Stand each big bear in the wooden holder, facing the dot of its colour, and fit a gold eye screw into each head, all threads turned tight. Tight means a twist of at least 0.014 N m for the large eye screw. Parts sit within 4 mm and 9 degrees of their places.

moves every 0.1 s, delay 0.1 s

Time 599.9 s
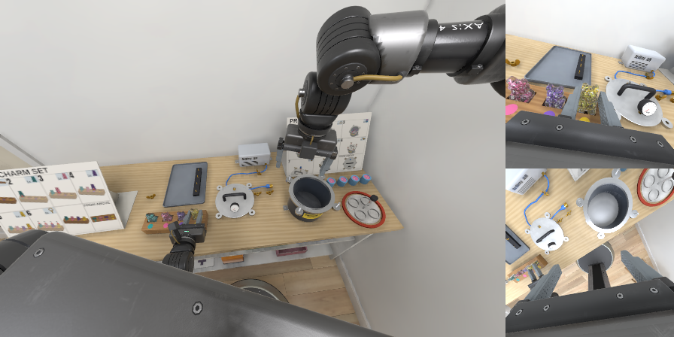C550 R533591327500600500597500475110e588511303 L442657327494534594600501506032e417630206

L501502500
L501503500
L501505500
L500505500
L500505500
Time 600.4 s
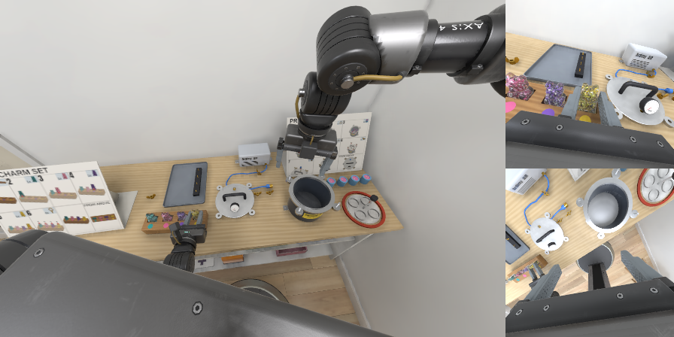C550 R533591327500600500597500475110e588511303 L442660327494534594600501506032e417630207

L500505500
L501505500
L501505500
L500505499
L500505499
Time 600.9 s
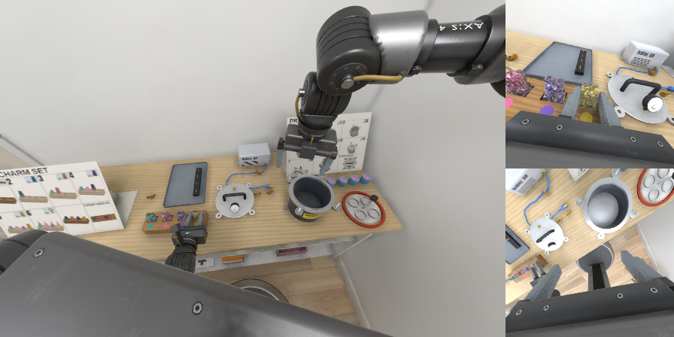C550 R533591327500600500597500475110e588511303 L442662327494534594600501506032e417631207

L501507499
L500500500
hold
hold
hold
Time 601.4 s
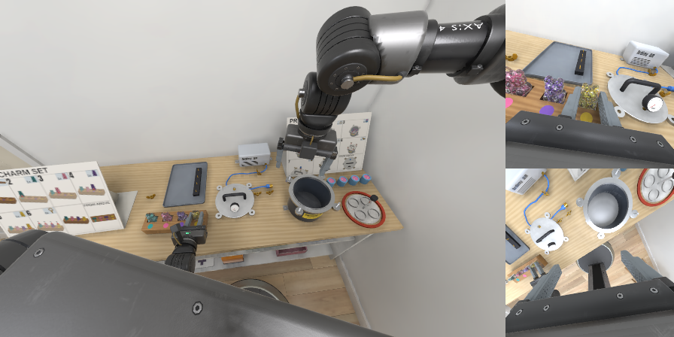C550 R533591327500600500597500475110e588511303 L442662327494534594600501506032e416631207

hold
hold
L501500500500500500514
L501500500500500500511
hold
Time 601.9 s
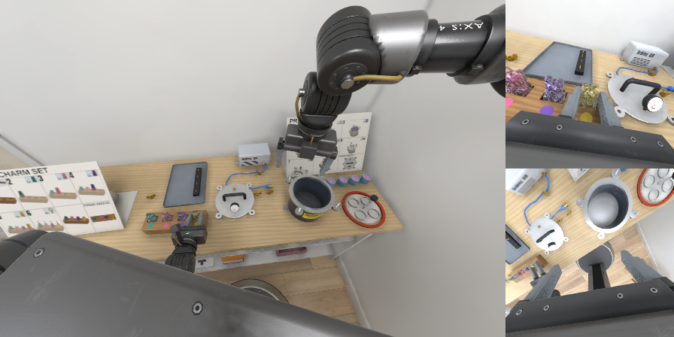C550 R533591327500600500597500475110e588511303 L442662327494534594600501506032e417631207

L500500500
hold
hold
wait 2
L500493500
L500486500500501499500
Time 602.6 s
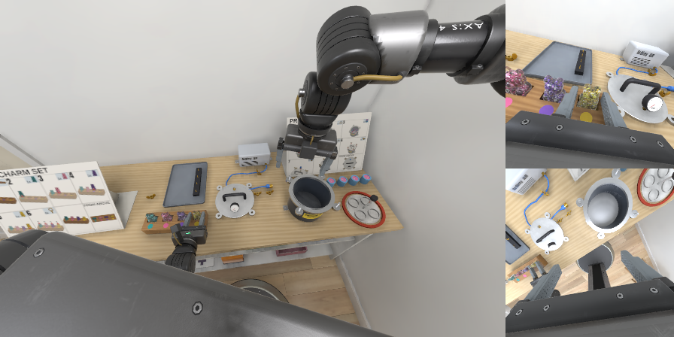C550 R533591327500600500597500475110e588511303 L442662327494534594600500506043e416631207

L500480502499502499500
L500476506498504497500
L501478518496509494500
L501483529493514492500
L497491536489514492500
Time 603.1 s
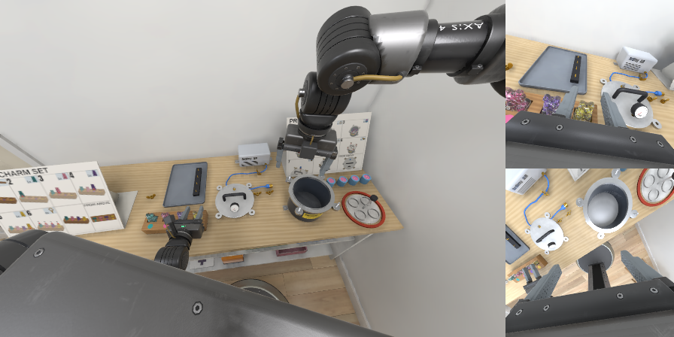C550 R533591327499600500597501475110e587511303 L442652331503537593600496499043e408630211

L494497539487511494500
L493501538487508496500
L494502536488505498500
L494503533488503499500
L492503531489502500500
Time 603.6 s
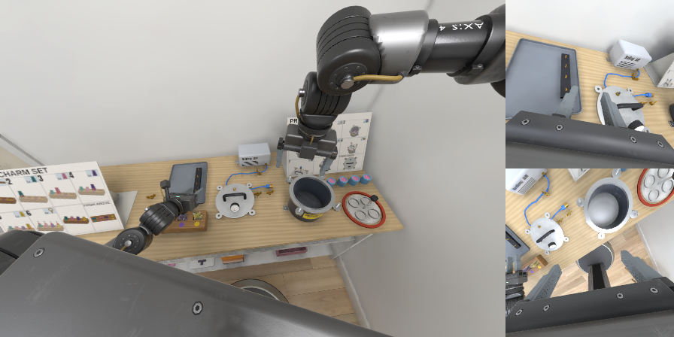C550 R533591327500600500597500475110e588511303 L441650350523554581597483483043e373619250

L490504530489501501500
L491506529489500501500
L491507531487500501500
L492509532485500501500
L491509533483499502500
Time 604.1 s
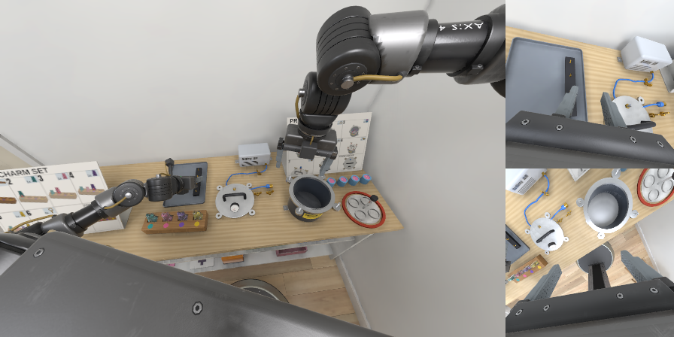C550 R533591327500600500597500475110e588511303 L436653367523570568597481486043e366605280

L490511532480498503500
L489510533477497505500
L492510532475496506500e544482566
L495509527475496506500e546472565
L495508522476496507500e547466559
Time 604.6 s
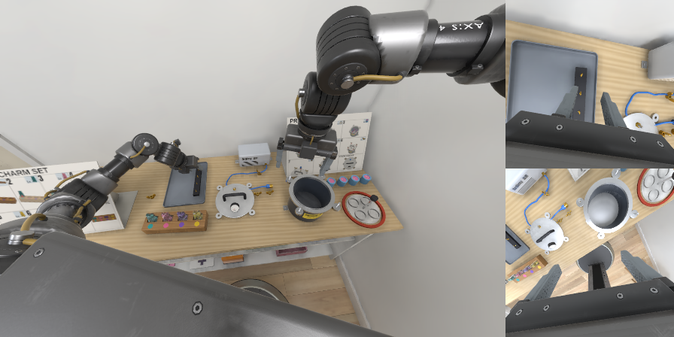C550 R533591327500600500597500475110e588511303 L431658384517589542599483496043e382600311

L495507515481496507500e544469547
L496506510485495506500e541474535
L497506506489496505500e537481526
L497506504492497504500e532486519
L498505502494498503500e525491513
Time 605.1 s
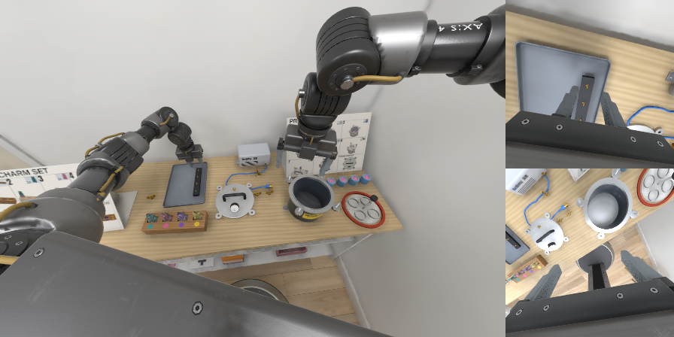C550 R533591327500600500597500475110e588511303 L428663393504600506599495509043e405585334

L499504501496499503500
hold
hold
hold
hold
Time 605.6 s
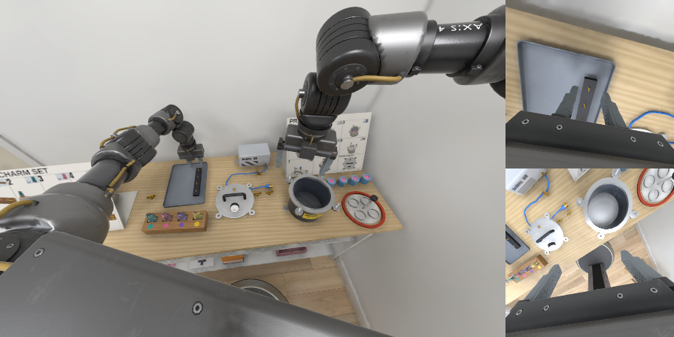C550 R533591327500600500597500475110e588511303 L428664394500600500599500511043e413582338

hold
hold
L501503500500499500474
L501506499
L501509498
L500511498500500501500
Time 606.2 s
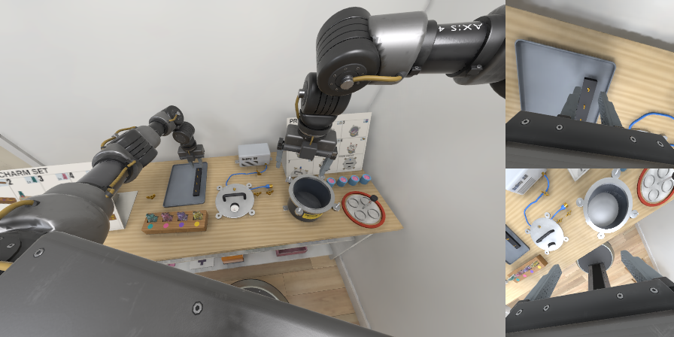C550 R533591327500600500597500475110e588511303 L428666394500600500599500512026e413583338

L499510499
L499508499
L500506500
L500504500
hold
